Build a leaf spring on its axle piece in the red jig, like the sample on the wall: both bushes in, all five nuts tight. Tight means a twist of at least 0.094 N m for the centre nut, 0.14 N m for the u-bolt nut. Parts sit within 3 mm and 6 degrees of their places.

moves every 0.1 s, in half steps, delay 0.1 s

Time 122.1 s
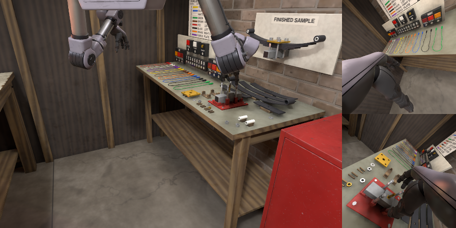C525 R582591556507600505456499590069t515499625i525599626m505565615r489540566l473538560e555544461 L429555600500600500466500406096t515512623i526395624m505394625r484394622l460398603e403551512

Rm500479460
Ri500503499m500494478
hold
Rm500499497
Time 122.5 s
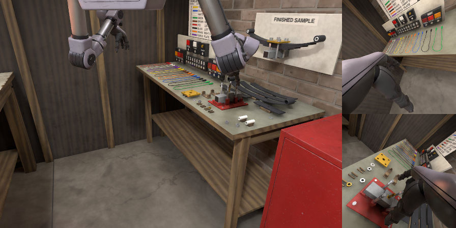C525 R582591556507600505456499590071t515488623i526605624m505544576r489540566l473538560e555544461 L429555600500600500466500406096t515512623i526395624m505394625r484394622l460398603e403551512

hold
hold
R503496499500502500500t500504502i500498501
R518482490499518502500t500501500i500499500
R539470480499536502500t500502501i500497501
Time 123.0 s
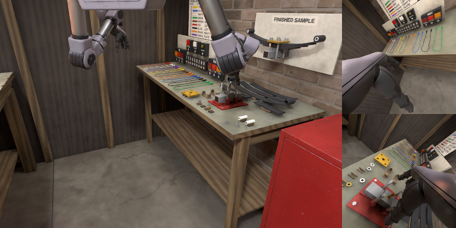C525 R584590555507600505460499592069t515490624i526604625m505543574r489540566l473538560e556543460 L429555600500600500466500406096t515512623i526395624m505394625r484394622l460398603e403551512

R561474467501558503500
R575486460501574506500t500504501i500497501
R580496456501582506500t500506502i500494502l500500499
R579498457501580503500t500502500i500499500
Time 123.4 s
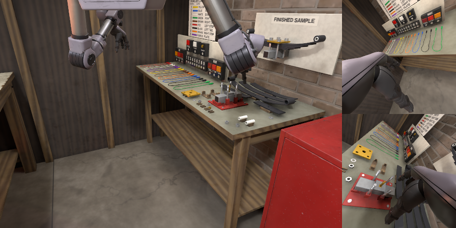C525 R596586548505600502500498600066t515491624i525601626m505543574r489540566l473538560e560540451 L429555600500600500466500406096t515512623i526395624m505394625r484394622l460398603e402551512

R579498457501580503500t500502500i500498500
R582498457501582503500t500508502i500493502m500500499r500500499l500500499
R585502454501582503500t500499500i500501499m500501500r500500501l500500501
R585512452500582504500t500501499i500499499m500500501
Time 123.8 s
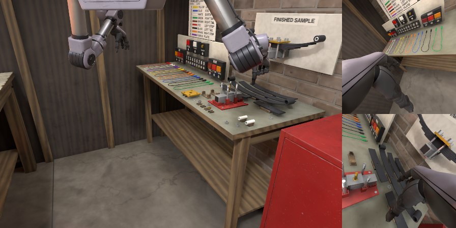C525 R615586538502600500560499580056t516499626i525595627m505544574r489540565l473538559e563537445 L429555600500600500466500406096t515512623i526395624m505394625r484394622l460398603e402551512

R578532452500576504500t499498498m500500501r500500501
R571558455499572502500t500501499i500497499
R547592470500548500500t500502500i500497500
R520614487498522499500t500513501i499487501m500500498r500500498l500500498
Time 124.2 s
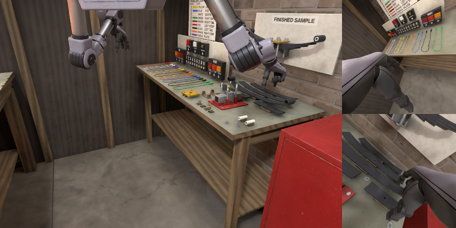C525 R628594530499600500589501546057t515497624i525595625m505544575r489540566l473538560e563538448 L429555600500600500466500406096t515512623i526395624m505394625r484394622l460398603e403551512

R503604495t500502500i500499500m500500499r500501500l500499500
R496570500r500500501
R496536502m500500501r500500501l500500501
R496518502
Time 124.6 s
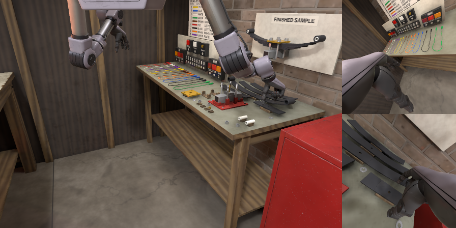C525 R629612529499600499591501542053t515500624i525592626m505543574r489540566l473537560e557543457 L429555600500600500466500406096t515512623i526395624m505394625r484394622l460398603e403551512

R498506503i500501500
hold
hold
R499502502
hold
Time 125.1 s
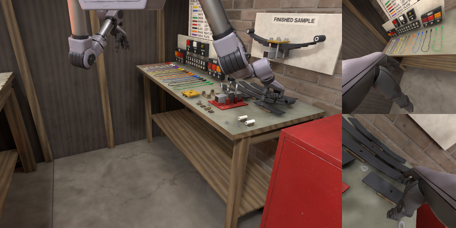C525 R628613529500600499591501542054t515499624i525593626m505544574r489540566l473538560e556543458 L429555600500600500466500406096t515512623i526395624m505394625r484394622l460398603e403551512

hold
hold
R499514502
R498526506
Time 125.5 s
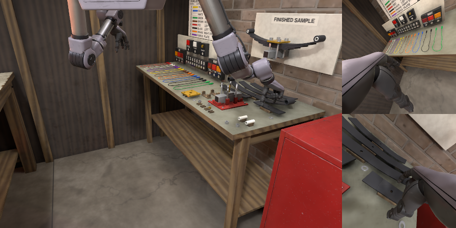C525 R628613530500600499591500542054t515499624i525593626m505544574r489540566l473538560e556544459 L429555600500600500466500406096t515512623i526395624m505394625r484394622l460398603e403551512

R497522505
hold
R501500498
hold
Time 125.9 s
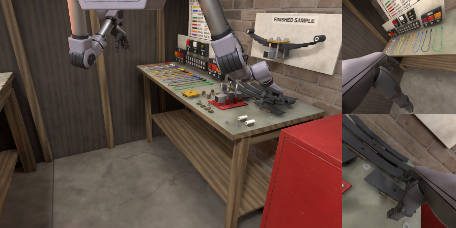C525 R628617530500600499591501542054t515499624i525593626m505544574r489540566l473538560e555544461 L429555600500600500466500406096t515512623i526395624m505394625r484394622l460398603e403551512

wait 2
R500502500
R500506500
R500508500
R498508499
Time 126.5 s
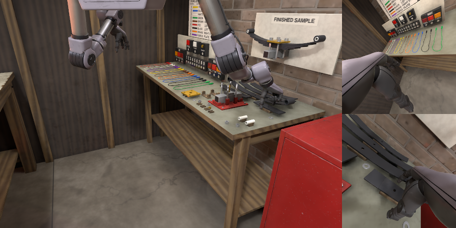C525 R628617530500600499591501542054t515499624i525593626m505544574r489540566l473538560e555544462 L429555600500600500466500406096t515512623i526395624m505394625r484394622l460398603e403551512

R500508500
R499510502
R499508502
hold
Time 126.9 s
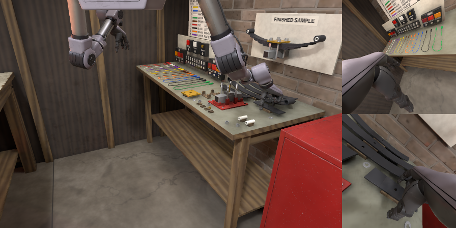C525 R628619530500600499591500542054t515499624i525593626m505544574r489540566l473538560e554544462 L429555600500600500466500406096t515512623i526395624m505394625r484394622l460398603e403551512

hold
hold
R498500499
R495500497
R492500495
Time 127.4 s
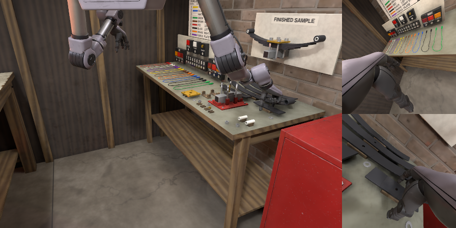C525 R628619530500600499591501542054t515499624i525593626m505544574r489540566l473538560e554544462 L429555600500600500466500406096t515512623i526395624m505394625r484394622l460398603e403551512

R490500494
R490500494
R489500495
R488502497
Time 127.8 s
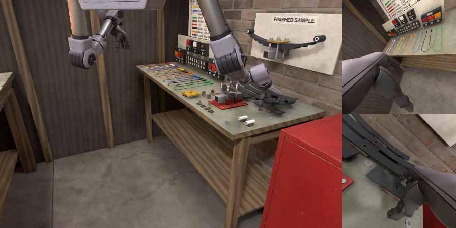C525 R626619529500600499591500542055t515499624i525596625m505544574r489540566l473538560e553545460 L429555600500600500466500406096t515512623i526395624m505394625r484394622l460398603e403551512

R486500496i500497501
R489500495i500496501
Ri499494501
hold
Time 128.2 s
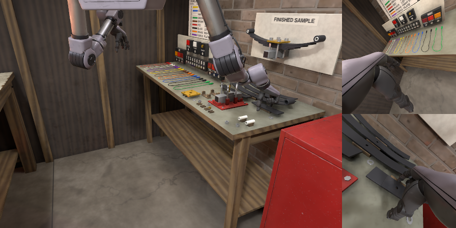C525 R624619529500600500591500542055t515499624i525595626m505544574r489540566l473538560e552545458 L429555600500600500466500406096t515512623i526395624m505394625r484394622l460398603e403551512

hold
Ri500496500
R498496499t500497500i500498500
R500488500
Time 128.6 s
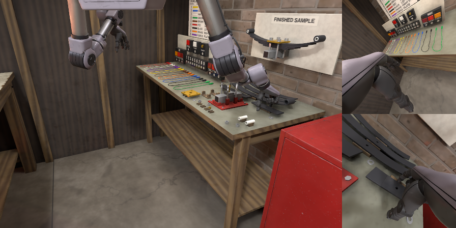C525 R624619529500600500591500542055t515499624i525594625m505544574r489540566l473538560e552545458 L429555600500600500466500406096t515512623i526395624m505394625r484394622l460398603e403551512

R502476501t500498500i500500501
R503464502i500501501
R502466501i500502500
R502482501
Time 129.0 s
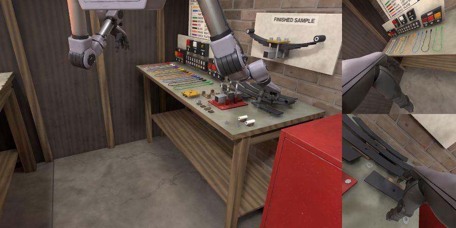C525 R624613529500600500591500542058t515497624i525594626m505544574r489540566l473538560e553544455 L429555600500600500466500406096t515512623i526395624m505394625r484394622l460398603e403551512

R500494500i500501499
hold
Ri500501500
hold
R500502500
hold
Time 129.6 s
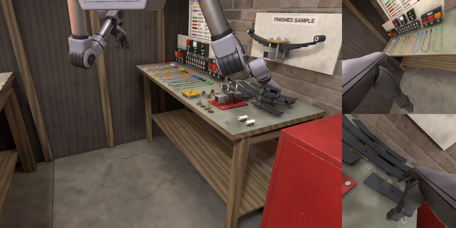C525 R624612529500600499591501542058t515497624i525596626m505544574r489540566l473538560e554544455 L429555600500600500466500406096t515512623i526395624m505394625r484394622l460398603e403551512

hold
hold
R500468500
R502436501
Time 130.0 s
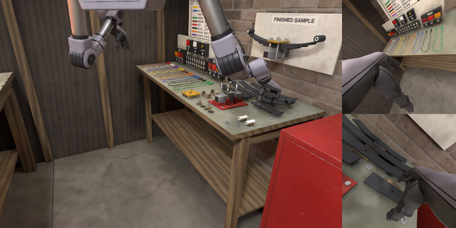C525 R624612529500600499591501542058t515497624i525596626m505544574r489540566l473538560e554544455 L429555600500600500466500406096t515512623i526395624m505394625r484394622l460398603e403551512

R503426499
R502438501
R497462501
hold
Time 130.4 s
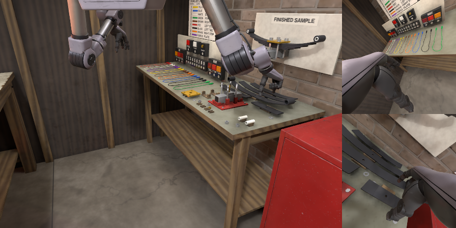C525 R624598529500600500591500542058t515497624i525596626m505544574r489540566l473538560e558541449 L429555600500600500466500406096t515512623i526395624m505394625r484394622l460398603e403551512

R500500500
hold
hold
hold
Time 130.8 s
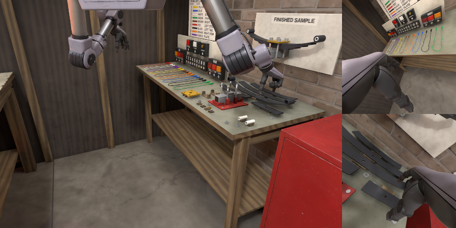C525 R624598529500600499591501542058t515497624i525596626m505544574r489540566l473538560e558541449 L429555600500600500466500406096t515512623i526395624m505394625r484394622l460398603e403551512

B501504504
B503517513
B506531525
B507540532
B507537530
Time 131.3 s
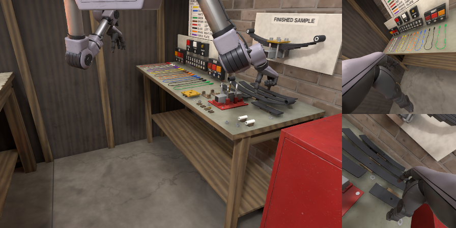C525 R614598541500600499589501546058t515497624i525596626m505544574r489540566l473538560e550541460 L416555602500600500471500404096t515512623i526395624m505394625r484394622l460398603e391551514

B504524519
hold
hold
R504498498
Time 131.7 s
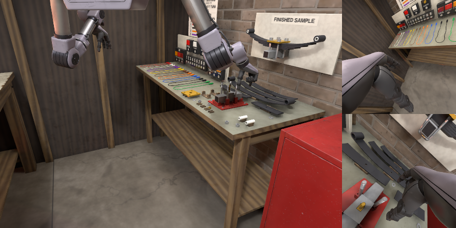C525 R603598552500600499587501550058t515497624i525596626m505544574r489540566l473538560e545541467 L402555604500600500475500403096t515512623i526395624m505394625r484394622l460398603e384551515

R500500500502500501500
hold
R500500500
hold
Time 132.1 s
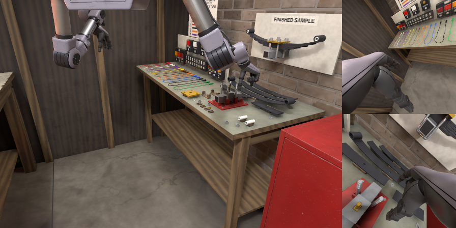C525 R603598552499600500587500550058t515497624i525596626m505544574r489540566l473538560e546541466 L402555604500600500475500403096t515512623i526395624m505394625r484394622l460398603e384551514

hold
R520510484497504498500t500504500i500497500
R538522465492510495500t500505501i500496501
R553530453488512493500t501517501i499484501m500500498r500500498l500500498
R554532451488514493500t500502500i500499500m500500501r500500499l500500499
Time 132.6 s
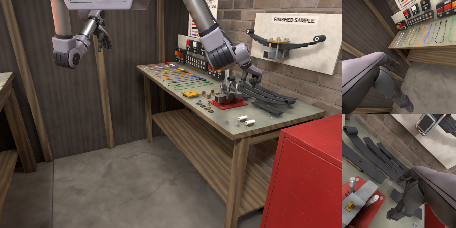C525 R608600547502600496589500546053t515501625i525593626m505544574r489540566l473538560e547540466 L402555604500600500475500403096t515512623i526395624m505394625r484394622l460398603e384551515

R560534450488514490500t500502498i500499499m500500501r500500501
R561536451488514490500t499499493i500500493m500500501r500500501l500500501
R559542455488514490500t500506489i500493489
R557544458488514493500t500509486i499491486
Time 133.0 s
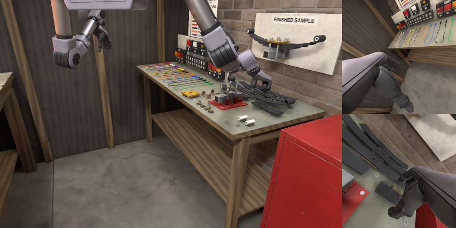C525 R621608536507599487593499537043t515507621i524586623m505544575r489540566l473538559e549539469 L402555604500600500475500403096t515512623i526395624m505394625r484394622l460398603e384551514

R538546474492510495500t501509493i500494496
R517544487t500511498i499490498m500500497r500500498l500500498
R502530497t500500498i500499497m500500499r500500501l500499500
R498514499t500501500i500499499r500501500l500499500
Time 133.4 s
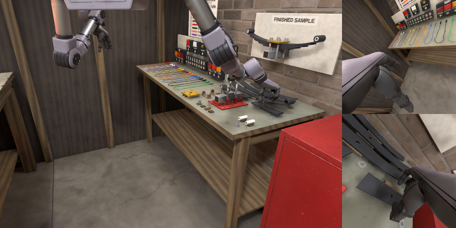C525 R628617531508598481595498532026t516519612i523575615m505544573r489540565l473538559e548540476 L402555604500600500475500403096t515512623i526395624m505394625r484394622l460398603e384551514

Rt501508498i500493498m500500499r500500498l500500499
R500502500t500499498i500501498m500500501r500499500l500501501
Rt500502499i500497498m500499500r500500499l500501500
Rt499496498i500504498m500500502r500500502l500500501
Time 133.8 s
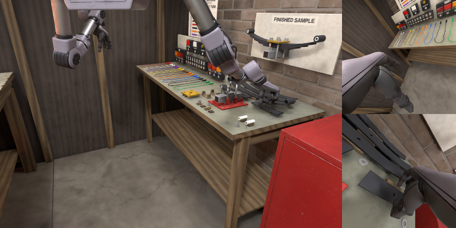C525 R628618531509598482595498532021t516522610i523571612m505544573r489540564l473537558e548540477 L402555604500600500475500403096t515512623i526395624m505394625r484394622l460398603e384551515

Rt500496499i501503499
Rr500500501
hold
hold
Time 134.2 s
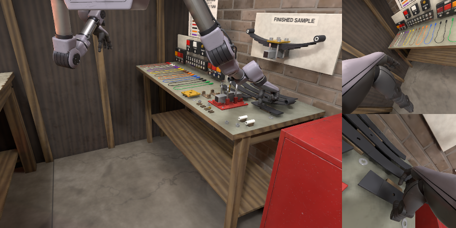C525 R628618531509598482595497532029t516516609i524577610m505544574r489540566l473538559e548540477 L402555604500600500475500403096t515512623i526395624m505394625r484394622l460398603e384551515

R500516500
R499530502
R497530501499502497500
R499522502
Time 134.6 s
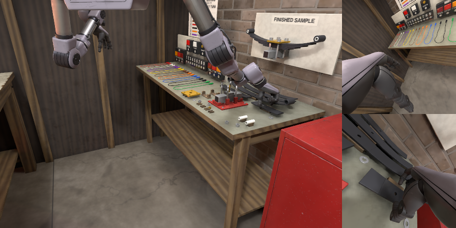C525 R628622531509598481595498532030t516516609i524577610m505544574r489540566l473538559e547541481 L402555604500600500475500403096t515512623i526395624m505394625r484394622l460398603e384551515

R500512500500500500500
hold
Ri500499501
Ri500496501
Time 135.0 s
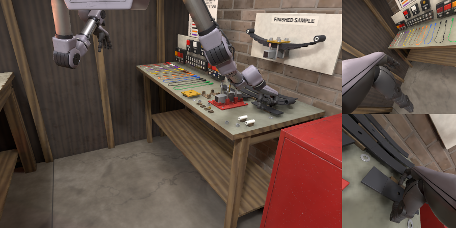C525 R628623531510598482595496532029t516515609i524575608m505544574r489540566l473538559e547541482 L402555604500600500475500403096t515512623i526395624m505394625r484394622l460398603e384551514

hold
Ri500496501
Ri500496501
hold
Rt500504500i500498500
Rt500512498i499491497m500500497r500500498l500500498
Rt502520495i499484493r500500497
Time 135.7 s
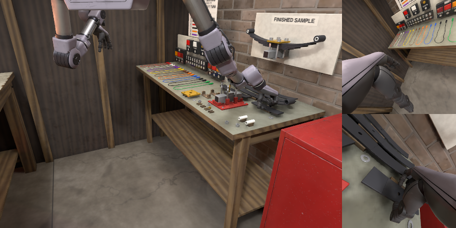C525 R628623532510598482595496532026t515517609i523571608m505544574r489540566l473537559e547541482 L402555604500600500475500403096t515512623i526395624m505394625r484394622l460398603e384551514

Rt502521494i499482492m500500497l500500497
Rt503522494i499480492m500500497r500500497
Rm500500497r500500497l500500498
Rm500500497l500500498
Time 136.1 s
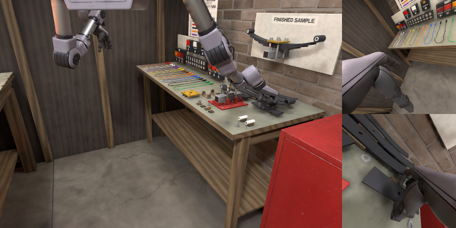C525 R628623532510598482595496531025t515518609i523571608m505544570r489540562l473537556e547541482 L402555604500600500475500403096t515512623i526395624m505394625r484394622l460398603e384551514

Rm500500497r500500497l500500498
hold
Rm500500497r500501497l500501498
hold
Rm500500497r500501498l500501498
R498502496
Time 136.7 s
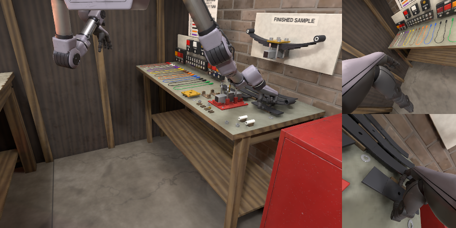C525 R628623532510598482595496531025t515518609i523571608m505544565r488541558l473538553e547541482 L402555604500600500475500403096t515512623i526395624m505394625r484394622l460398603e384551514

R498478496
R499444497t503522493m500501499r500501499l500501499
R503400499
R497372505
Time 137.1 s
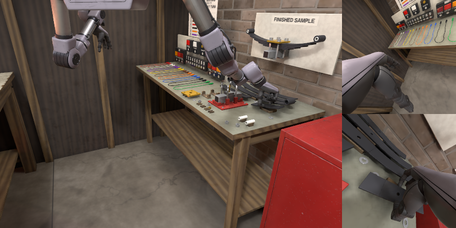C525 R628613531510598481595497531025t514518610i523571610m505545563r488542556l472539551e549539473 L402555604500600500475500403096t515512623i526395624m505394625r484394622l460398603e384551515

R475370517500500500500
R450382535
R417426554499502502500
R389468567
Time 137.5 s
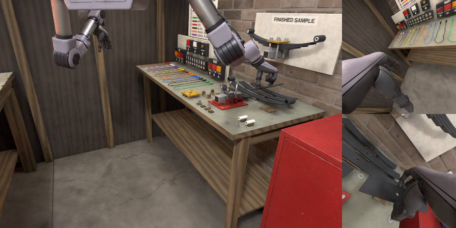C525 R618591537510598481595496531025t514518610i523571610m505545563r488542556l472540551e552537465 L402555604500600500475500403096t515512623i526395624m505394625r484394622l460398603e384551515

R374492572499502502500
R378492570500502500500
R384492569500504500500
R387500563t502519493i499479489r500501500l500501500
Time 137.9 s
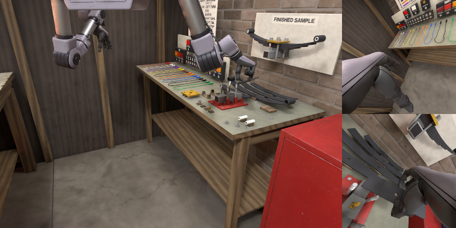C525 R594589551510598481596496529000t517536604i522555602m505545563r488542556l472540551e532547478 L403555604500600500475500403096t515512623i526395624m505394625r484394622l460398603e385551515

R419516546t500508499i499493500
R507500497500500500500t498484506i501508509m500499511r500498510l501498508
Rt498486505i500505508
Rt499491504i500501506
